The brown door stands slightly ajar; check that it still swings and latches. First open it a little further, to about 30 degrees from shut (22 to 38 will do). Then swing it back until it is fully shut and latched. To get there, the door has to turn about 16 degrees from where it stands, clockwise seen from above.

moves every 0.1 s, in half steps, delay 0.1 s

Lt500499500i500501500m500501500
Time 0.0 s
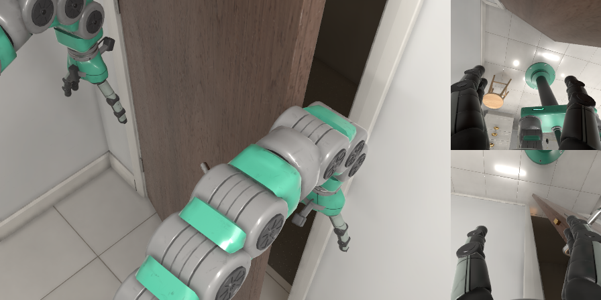C552 R546723380500600500417500556126t500425646i512574647m488574647e506635335 L434716451500600500583500444126t500575645i512426647m488426647e404637396

R505498493 L507502495502506500500t500494500i500506500m500506500
R516500478 L520504487504516499500t500488500i500512500m500512500
R526500462 L536506477507530495500t500488500i500512500m500512500
R535500449 L549508471511540494500t500490500i500511500m500511500
R532500451 L561506463513548492500t500493500i500511500m500511500
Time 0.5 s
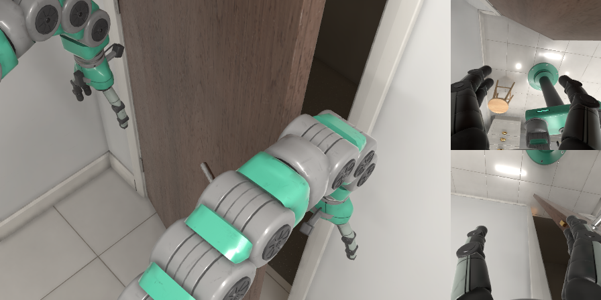C552 R550723374500600500417500556126t500425646i512574647m488574647e508635332 L439718448502600503574501432108t500563646i512438647m488438647e405636393

R525500459 L570508455513554492500t500495500i500511500m500511500
R514502476 L575508451513556492500t500495500i500511500m500511500
L575508451515558492500t500494500i500511500m500511500
L573508451516558490500t500493500i500511500m500511500
L575508451514558490500t500492500i500511500m500511500
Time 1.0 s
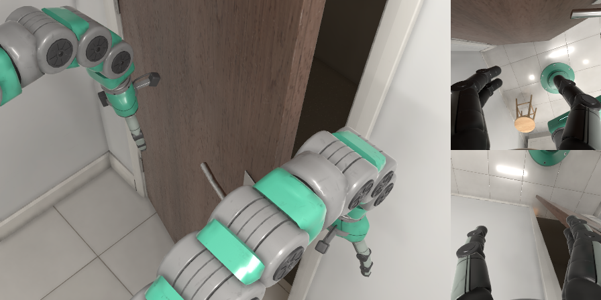C552 R555723367500600500417500556126t500425646i512574647m488574647e511634326 L458720437512598513533508406084t500554646i512454647m488454647e409635382

L572508453514556490500t500491500i500512500m500512500
R500500500 L570510457514556490500t500491500i500512500m500512500
L566512458513556492500t500491500i500512500m500512500
L565510462514558490500t500491500i500512500m500512500
L560512465514558490500t500489500i500513500m500513500
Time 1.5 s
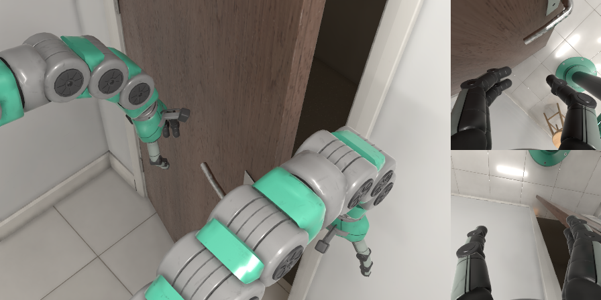C552 R555723367500600500417500556126t500425646i512574647m488574647e511634326 L477722425526595515484520403054t500542646i512470647m488470647e411636376

L555512470516556490500t500488500i500513500m500513500
L551516476516556490500t500487500i500513500m500513500
L544518481513558492500t500487499i500506499m500506499
L536520488513554492500t500486499i500506499m500506499
L527518494511548492500t500487500
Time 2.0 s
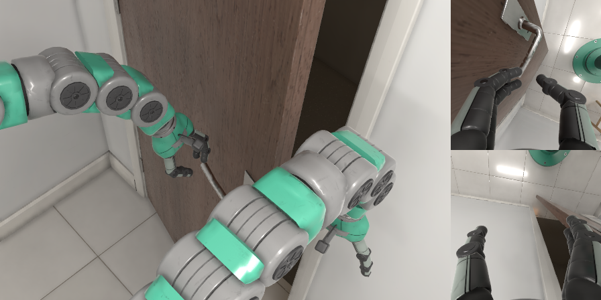C552 R555723367500600500417500556126t500425646i512574647m488574647e511634326 L489725419539591511445533423023t500526646i512486647m488486647e411640380

L518516499509538493500t500497499i500504499m500504499
L512514502507528495500t500490495i500511496m500511496
L506510503505516497500t500496500i500500501m500500501
Lt500491498i500504499m500504499
L500500500500502500500t500485494i500508496m500508496
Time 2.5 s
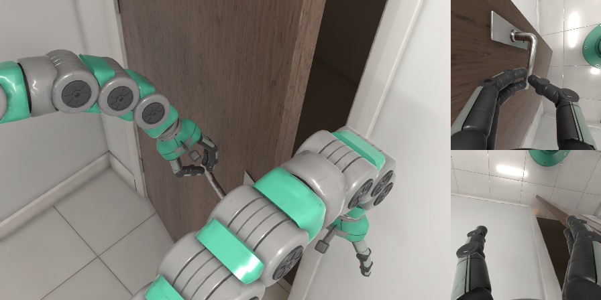C552 R555723367500600500417500556126t500425646i512574647m488574647e511634326 L494729418546589505426541447002t500512644i512493645m488493645e409645388

Lt500501501i500497501m500497501
Lt500505503
L502510500
L506526503
L509538506e509522518
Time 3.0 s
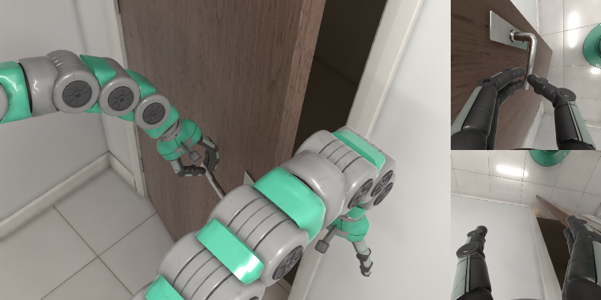C552 R555723367500600500417500556126t500425646i512574647m488574647e511634326 L495730418546589505426541447004t500511645i512490646m488490646e409646388

L511542506
L509542506495500495500
L503540507487500492500
L499540504478500486500
L500540502472500483500
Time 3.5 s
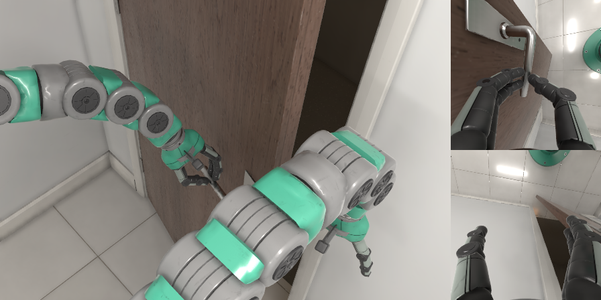C552 R555723367500600500417500556126t500425646i512574647m488574647e511634326 L497741420549587499427540445006t500512645i512489646m488489647e410653395

L500540498470500483500
L503538496470500483500
L503534492472502485500
L500530490476502488500
L490524484481504491500e478540525
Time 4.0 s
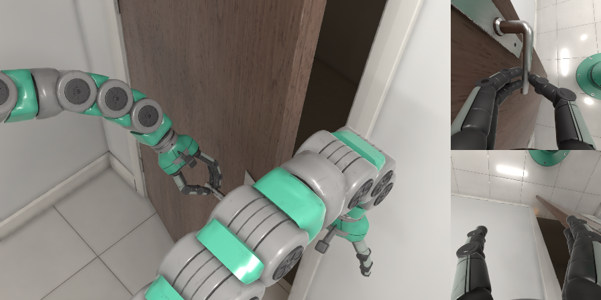C552 R555723367500600500417500556126t500425646i512574647m488574647e511634326 L497750419561576478433535435008t500512645i512487647m488488647e402670409

L477516482487506494500i500504499e475518514
L459510477494508497500e468500507
L444506473498512500500i500507498e457494501
L428504470498516502500i500509498m500503499e443496499
L416504468498518502500i500510498m500504499e436496498
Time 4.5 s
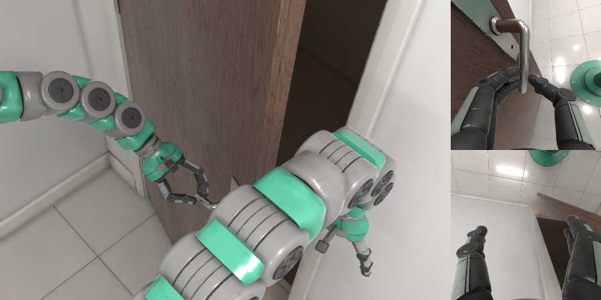C552 R555723367500600500417500556126t500425646i512574647m488574647e511634326 L488752414563571469430534437010t500512646i512484648m488487647e393674412

L406504469500520502500i500510497m500504499e432490493
L400502470500522502500i500511497m500504499e431490491
L403502472498520502500i500511497
L413502476498518502500i500510497
L430502483497516504500
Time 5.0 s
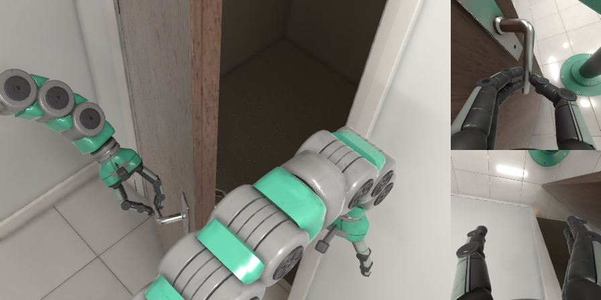C552 R555723367500600500417500556126t500425646i512574647m488574647e511634326 L466752407559571461423534447007t500513646i512488647m488490646e374673410

L451504488499512504500e481486495
L473504492500508502500t500497499i500508497e498484498
Lm500500501
Lt500496499
Lt500495499m500499500
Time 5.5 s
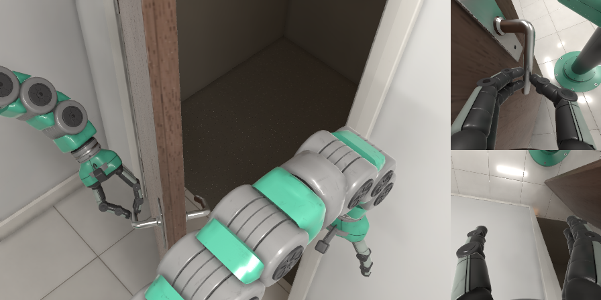C552 R555723367500600500417500556126t500425646i512574647m488574647e511634326 L454751405555571456419534453008t500514646i512489647m488491646e367671409

Lm500499500
L509504497500500502500
L520504499500496500500t500495498
L540504502500494500500
L558504505500490500500
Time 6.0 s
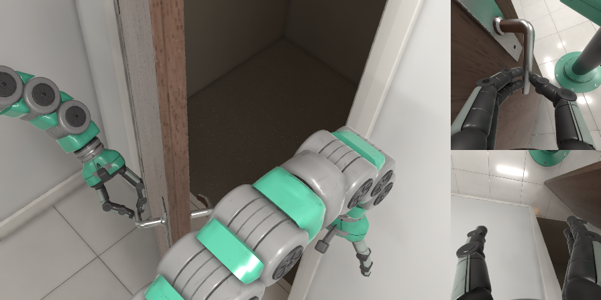C552 R555723367500600500417500556126t500425646i512574647m488574647e511634326 L457752405556571457419533451007t500513646i512489647m488489647e369671409

L579504511500486500500t500494498
L596502518502484500500
L606502523502482500500t500493498
L607502525502480500500
L608504532500478498500t500493498
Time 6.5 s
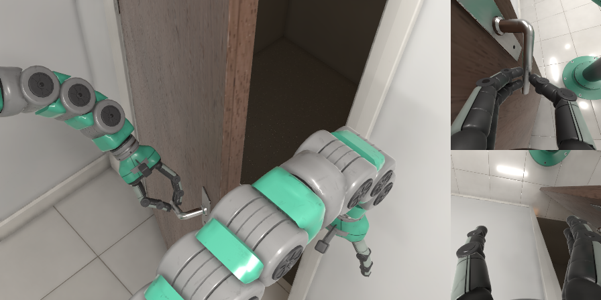C552 R555723367500600500417500556126t500425646i512574647m488574647e511634326 L479752411560572464426532442008t500513646i512489647m488489647e385671412

L606504535500478498500
L605504537502480498500
L603504541502480498500i500510496
L602504545502478498500
L600504548502478498500t500494497
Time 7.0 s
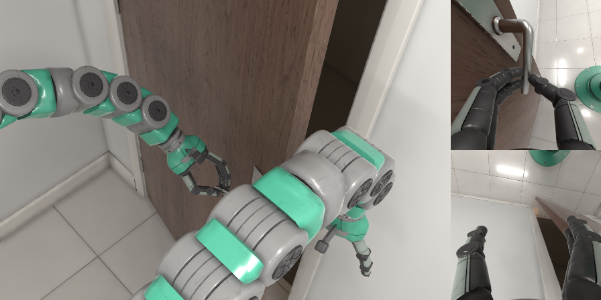C552 R555723367500600500417500556126t500425646i512574647m488574647e511634326 L505752422565571474437532429007t500512646i512487647m488488647e408672413

L595504550502480498500m500501499
L585504548502482498500i500511496
L569502539502484498500m500502499
L556502531502488500500i500512496
L543502521502490500500
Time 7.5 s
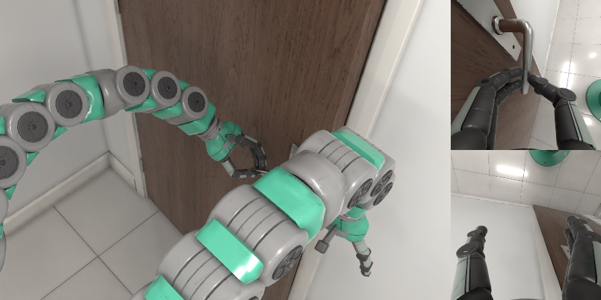C552 R555723367500600500417500556126t500425646i512574647m488574647e511634326 L525752434568571484448532421006t500511645i512487647m488488647e428676412

L534502518t500496499i500513496
L527502510502494498500
L519504505i500513495m500502500
L512504502t500496499
L510504500500498500500m500502500
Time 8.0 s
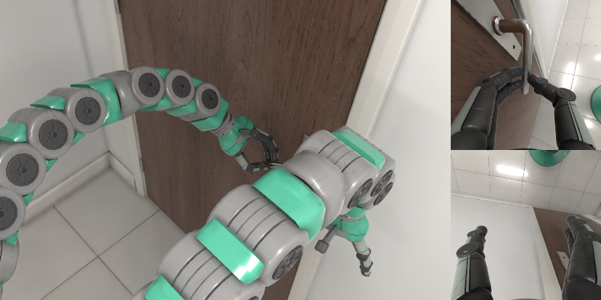C552 R555723367500600500417500556126t500425646i512574647m488574647e511634326 L531752439569571488452533419006t500511645i512488647m488489646e436678412

Lt500496499
Li500512495
hold
L509504497m500499500
Li500510495
L504500499505502505500t500496499i500509496m500497500
L500490498513502510500i500508496
L498480500519500517500i500507496
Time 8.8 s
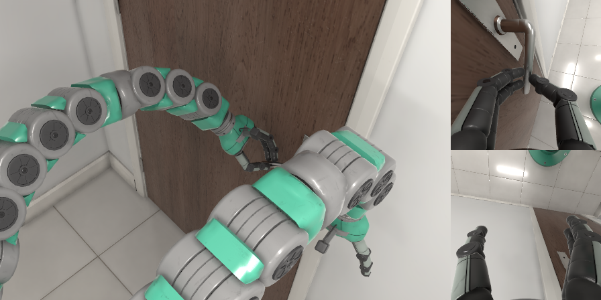C552 R555723367500600500417500556126t500425646i512574647m488574647e511634326 L531751440568572489452533419006t500513646i512491646m488490646e437678411

L498470502525500522500t500496498i500506497
L498468500526500525500i500505497
L500468498524500524500i500504498
L505470497521500522500i500503499
L505476497518500517500t500498499i500502500
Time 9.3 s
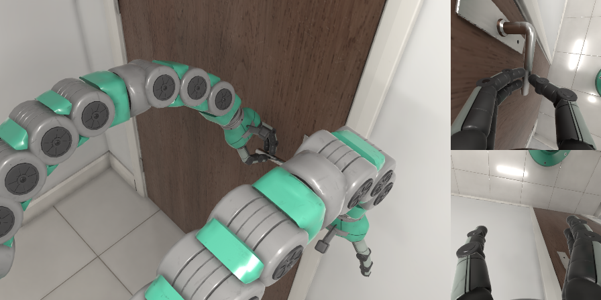C552 R555723367500600500417500556126t500425646i512574647m488574647e511634326 L530744441554584505446539426006t500512645i512492644m488488646e444666402

L505480497514500512500i500501500
L505484497511500510500i500500501
L504486499509500509500t500499500i500499501
L504490499509500508500
L504492499i500498501
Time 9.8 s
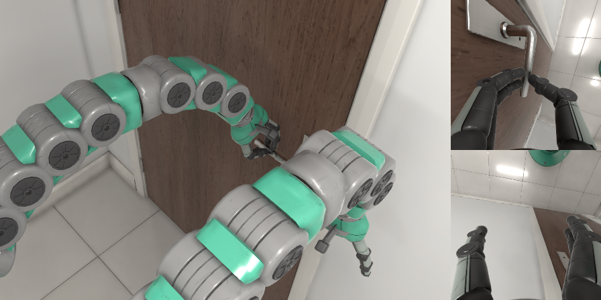C552 R555723367500600500417500556126t500425646i512574647m488574647e511634326 L530740440545588514441541430006t500512645i512491645m488487646e449661395

Lt500499500i500497501
Lt500499500i500497501
Lt500499500
Lt500500499i500498500
L497494493502500502500t500506500i500493500m500494500
L490482486t500514500i500488500m500488500
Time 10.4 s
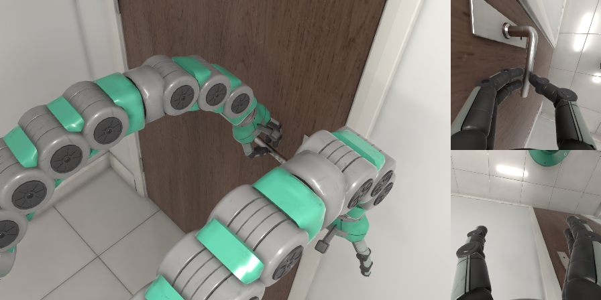C552 R555723367500600500417500556126t500425646i512574647m488574647e511634326 L530738441543589517440541431009t500513645i512488647m488487646e450661393

L476468474t500519500i500484500m500483500
L463456464502500500500t500519500i500482500m500481500
L453448454502500502500t500518500i500481500m500481500
L447452449t500517500i500480500m500481500
L446454447500500502500t500518500i500480500m500481500
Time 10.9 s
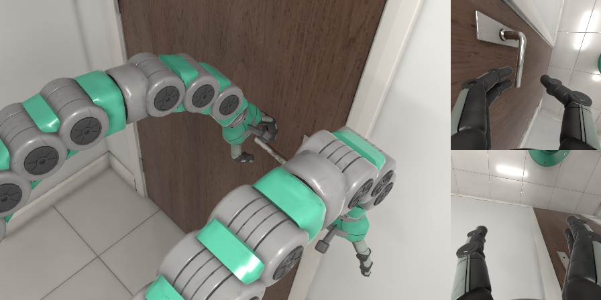C552 R555723367500600500417500556126t500425646i512574647m488574647e511634326 L523730433542589518440542432051t500535645i512468647m488467647e443652386

L446460447t500518500i500480500m500481500
L453468454500500502500t500519500i500481500m500481500
L465474464t500519500i500482500m500482500
L477486478499502504500t500518500i500482500m500485501
L491492491m500488500
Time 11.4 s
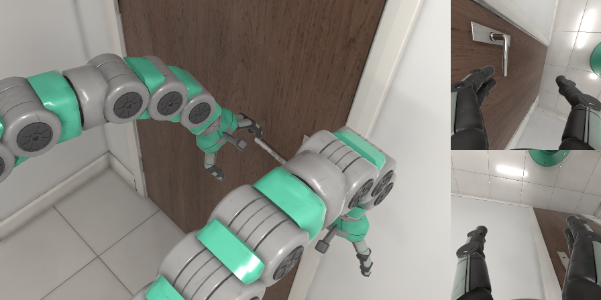C552 R555723367500600500417500556126t500425646i512574647m488574647e511634326 L511721421541589519440542432107t500563646i512439647m488439647e430641375

Li500493499m500493499
hold
hold
Lm500499500
hold
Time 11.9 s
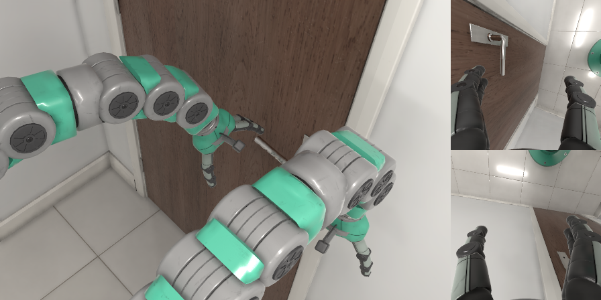C552 R555723367500600500417500556126t500425646i512574647m488574647e511634326 L510720420540590519439542433126t500575646i512426646m488427646e430641374

hold
hold
hold
hold
hold
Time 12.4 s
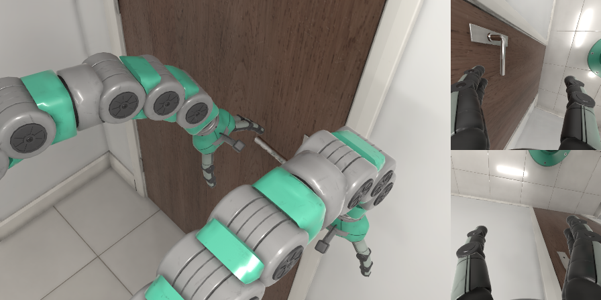C552 R555723367500600500417500556126t500425646i512574647m488574647e511634326 L510720420540590519439541433126t500575646i512426646m488426647e430641374

done
